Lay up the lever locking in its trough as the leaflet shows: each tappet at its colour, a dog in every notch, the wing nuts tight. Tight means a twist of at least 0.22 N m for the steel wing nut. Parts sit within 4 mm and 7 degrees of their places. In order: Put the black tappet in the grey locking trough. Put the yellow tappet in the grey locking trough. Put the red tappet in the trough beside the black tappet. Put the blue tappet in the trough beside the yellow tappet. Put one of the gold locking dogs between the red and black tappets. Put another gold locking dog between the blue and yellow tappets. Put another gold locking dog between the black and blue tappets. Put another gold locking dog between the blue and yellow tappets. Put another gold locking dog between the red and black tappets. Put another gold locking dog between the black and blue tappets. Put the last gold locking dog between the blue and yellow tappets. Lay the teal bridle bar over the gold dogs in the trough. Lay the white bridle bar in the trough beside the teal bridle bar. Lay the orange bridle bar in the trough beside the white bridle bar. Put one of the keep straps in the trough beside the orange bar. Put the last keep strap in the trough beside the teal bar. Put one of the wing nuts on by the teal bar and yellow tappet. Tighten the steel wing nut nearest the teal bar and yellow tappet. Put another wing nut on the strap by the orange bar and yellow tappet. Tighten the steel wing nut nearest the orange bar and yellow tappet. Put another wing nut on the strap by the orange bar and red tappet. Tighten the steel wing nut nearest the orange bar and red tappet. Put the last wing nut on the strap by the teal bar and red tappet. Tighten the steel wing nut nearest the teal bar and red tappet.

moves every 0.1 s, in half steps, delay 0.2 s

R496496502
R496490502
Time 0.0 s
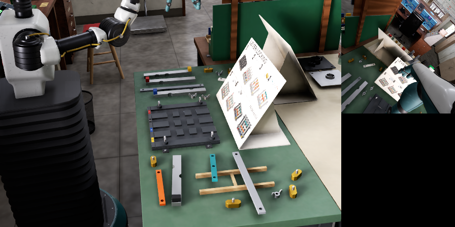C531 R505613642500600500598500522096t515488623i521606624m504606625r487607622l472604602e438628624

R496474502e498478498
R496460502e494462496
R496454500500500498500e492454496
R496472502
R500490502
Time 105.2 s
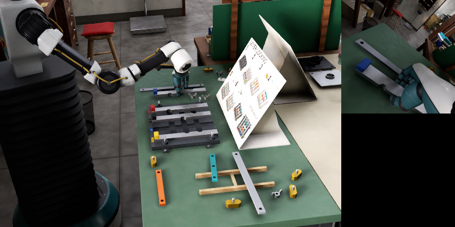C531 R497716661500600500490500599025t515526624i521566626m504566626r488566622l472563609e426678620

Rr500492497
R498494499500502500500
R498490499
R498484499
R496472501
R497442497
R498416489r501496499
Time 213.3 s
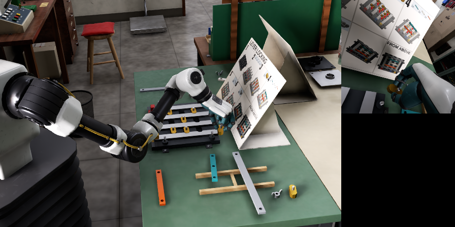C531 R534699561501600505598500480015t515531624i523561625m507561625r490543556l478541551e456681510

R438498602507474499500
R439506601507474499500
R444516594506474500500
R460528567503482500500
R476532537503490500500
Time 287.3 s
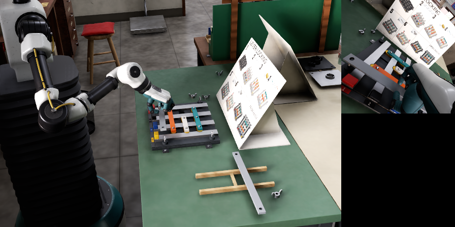C531 R481703592500600500599500512009t518530608i518562608m507545563r490543556l478541551e391672543

R499496504505498503500
R500496502509496506500
R500498502511496506500
R500500502509496506500
R499504504505498503500
R499502504504498503500
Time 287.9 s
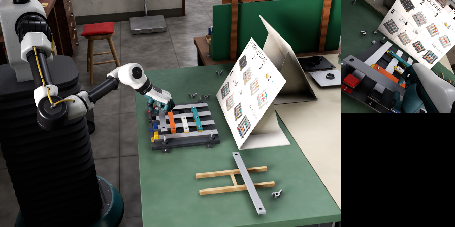C531 R481704592497600505599502514009t518530608i518562608m507545563r490543556l478541551e392665539

R499500504
hold
R500496502
hold
hold
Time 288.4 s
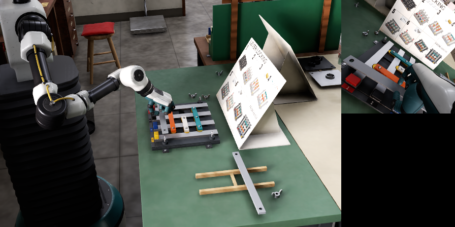C531 R481705592495600508599504515009t517530608i518562608m507545563r490543556l478541551e393663538

R500496502502500498500
R500496502506502499500
R500500502508502502500
R500504502
R500506502
R500504502
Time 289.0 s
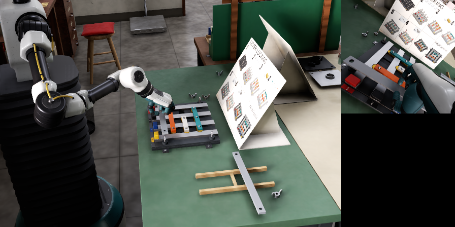C531 R481706592494599512599504514009t517530608i518562608m507545563r490543556l478541551e392660536

R502500500
R501500504
R499498506t500518488i504483490
R495500505
R500494502
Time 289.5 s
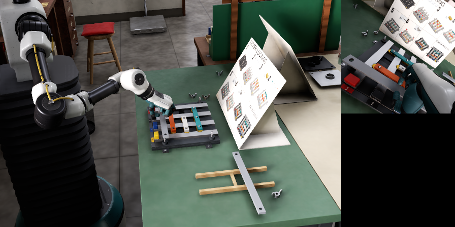C531 R481707592494599512599504514009t517530608i518562608m507545563r490543556l478541551e392663538

hold
hold
hold
Ri504481488
hold
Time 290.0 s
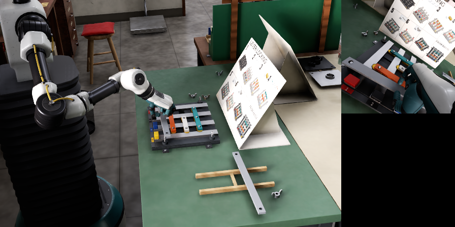C531 R481707592494599512599504514008t517531607i517563609m507545563r490543556l478541551e392663537

R498496502
R495500503
R493504503
R493506505
R493504503
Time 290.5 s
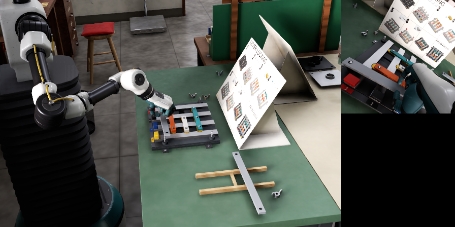C531 R481708592494599512599504514008t518531607i519563609m507545563r490543556l478541551e392663537

R495504503
R500494502
hold
hold
hold
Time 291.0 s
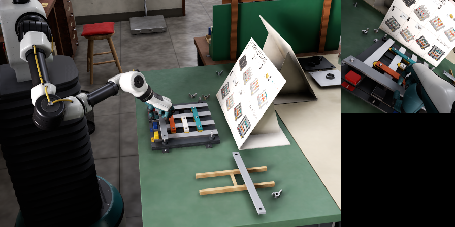C531 R480709592494599512599504514008t518531607i519563610m507545563r490543556l478541551e391663537

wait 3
R497494504
R497496504
R497498504
hold
R497500504
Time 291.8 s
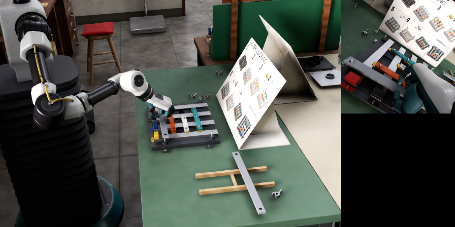C531 R480709592494599512599504514008t518531607i519563610m507545563r490543556l478541551e391663537

R497502504
R500494502t500516490i503481487
R502496502
hold
hold
hold
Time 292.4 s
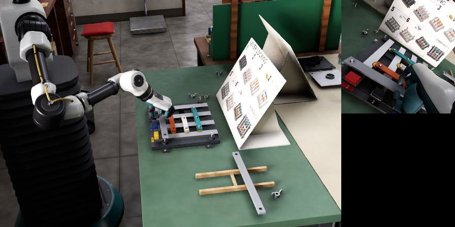C531 R480709592494599512599504514008t517531607i518563609m507545563r490543556l478541551e391663537

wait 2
R500496502
R500500502
R500502502
R497500504
R497500504
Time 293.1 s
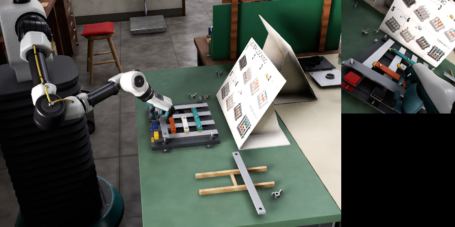C531 R481709592494599512599504514008t517531607i518563609m507545563r490543556l478541551e391664538

R500502502
hold
R502504502
hold
R502496502
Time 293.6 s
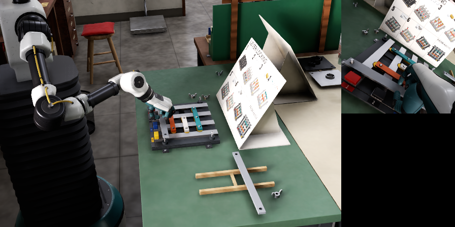C531 R481710592495599512599504515008t517531607i518563609m507545563r490543556l478541551e391666539

hold
hold
hold
hold
hold
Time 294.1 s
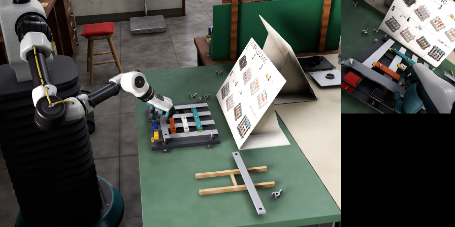C531 R481710592494599512599504514008t517530607i518563609m507545563r490543556l478541551e391666539

R500498502
R500498502500502500500
hold
hold
R498500502500502500500
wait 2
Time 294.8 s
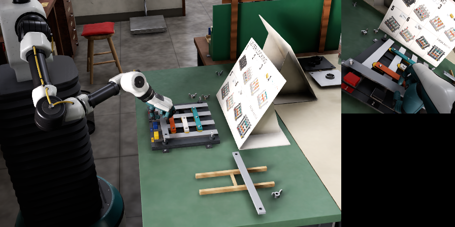C531 R481710592494599512599504514008t516530607i518563609m507545563r490543556l478541551e391666539

R498502500
R496502499
R496504499
R498506502
R498508502
R500496502500500500500
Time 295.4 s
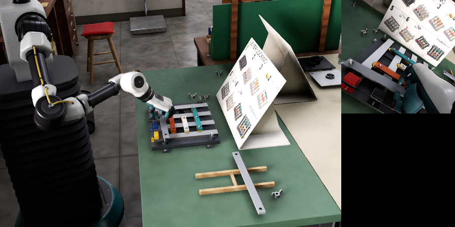C531 R481710592495599512599503513008t516530607i518563609m507545563r490543556l478541551e391666539

hold
R500496502
hold
R498496502
hold
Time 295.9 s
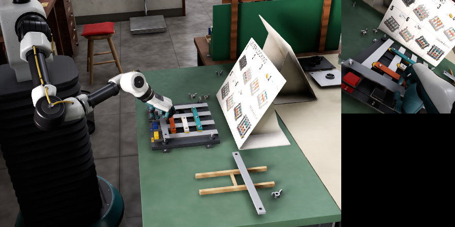C531 R481710592495599513599503513008t516530607i518563608m507545563r490543556l478541551e390666539

hold
R498494502500502500500
R498492502
R496492501498502500500
R496492501498502500500
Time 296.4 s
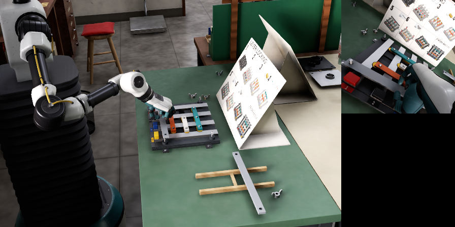C531 R481710592495599513599504513008t516530607i518563608m507545563r490543556l478541551e390665538

hold
hold
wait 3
R500496502
hold
R502498502
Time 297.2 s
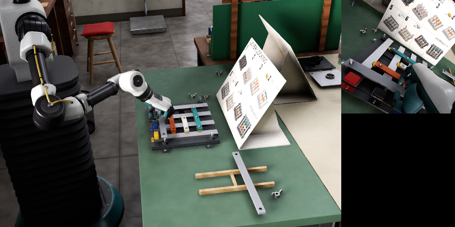C531 R480709592495599512599504511008t516530607i518563608m507545563r490543556l478541551e390665538

R502498502500498500500
hold
R502496502
R500496502
R500498502
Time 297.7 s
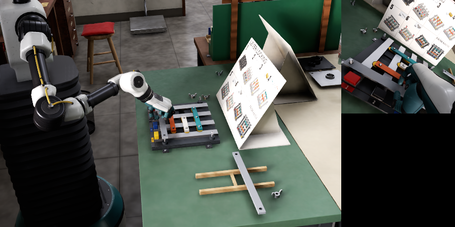C531 R480710592495599512599504512008t516530607i518563608m507545563r490543556l478541551e390666539

R498500502
R500502502
R500502502
R500502502
R498502502
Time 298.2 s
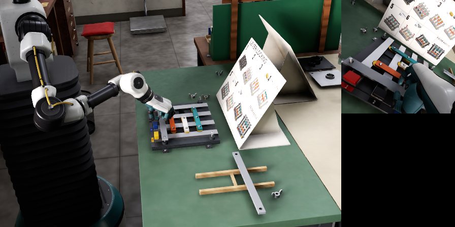C531 R480711592495599512599504512008t516530607i518563608m507545563r490543556l478541551e390668540

R498502502
hold
R499498504
Rt503517489i504482489
hold
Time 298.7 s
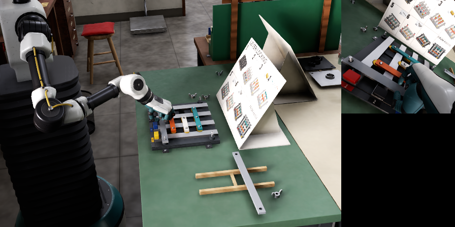C531 R480712592495599512599504512008t516530607i518563608m507545563r490543556l478541551e389669541

hold
R498500502t502513492i503486493
Rt501505498i501495498
R500498502t500499500i500501500
Rt499496501i499503500
R500498502t499494501i499506500
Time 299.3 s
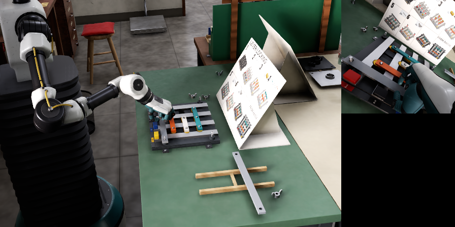C531 R480712592495599512599503512008t517530607i518563609m507545563r490543556l478541551e389669541

Rt500493500i499510499m500499505r500498504l500500503
Ri499509499m500499506r500499503l500499503
Rt501498498i499507499m500500506r500498507l501498506
Ri499504500m500500506l500499503
Rm500500506r500500504
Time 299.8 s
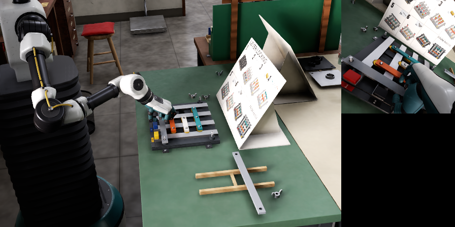C531 R480712592495599512599504512019t516523607i517570607m507544566r490541559l478541553e389669541

R500496502r500500502l500500502
R500494502i500501501r500500502
R500490502
R502484502i500500501r500500502l501500502
R505478497i500498501
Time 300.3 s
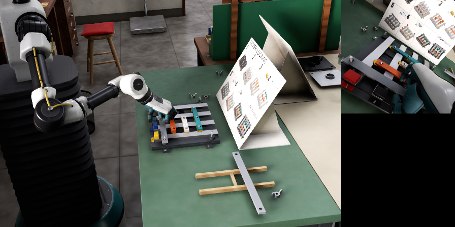C531 R480712592495599512599504512021t517523606i517573607m507544574r490541565l478540558e389668540

R522480472498500500500i500497500
R544484441496500497500
R563488417495500497500
R572486406495500497500
R572486404495500497500
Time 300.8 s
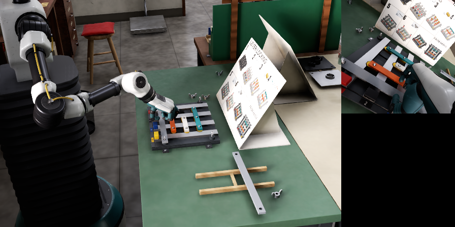C531 R484709586495599511599504512020t517523606i517571608m507544574r490541566l479540559e393659536

R570486404493500496500
R570486404493500496500
R570486404493500496500
R570486404493500496500
R567488407493500496500
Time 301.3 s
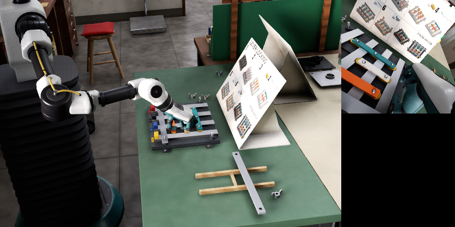C531 R502706563497600506599502512020t517523606i517571608m507544574r490541566l479540559e400655536

R564488413493500496500
R561488416493500496500
R542492443
R520494473
hold
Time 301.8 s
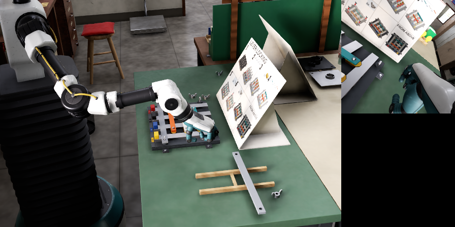C531 R518704540499600502599501512020t517523606i517571608m507544574r490541566l479540559e416661549

hold
hold
hold
hold
R495496503
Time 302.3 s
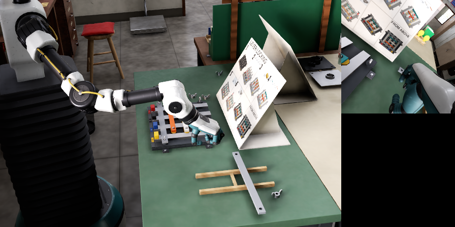C531 R521704536500600500599500512020t517523606i517571608m507544574r490541566l479540559e420660553

hold
hold
R496494501
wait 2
B501498500
B503491500
B507479500
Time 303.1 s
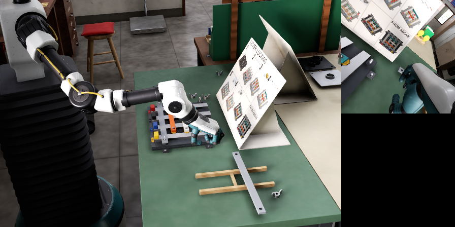C531 R521704536500600500599500512020t517523606i517571608m507544574r490541566l479540559e420660552

B512466500
B517455500
B519447500
B520444501
B520445501
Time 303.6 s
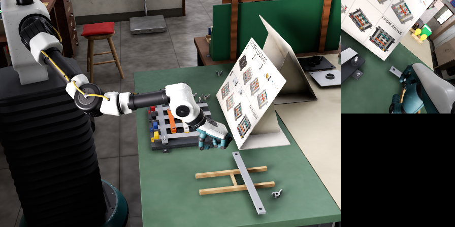C531 R531704524500600500599500512020t517523606i517571608m507544574r490541566l479540559e433660538

B518450500
B514459500
B510471500
B506484500
hold
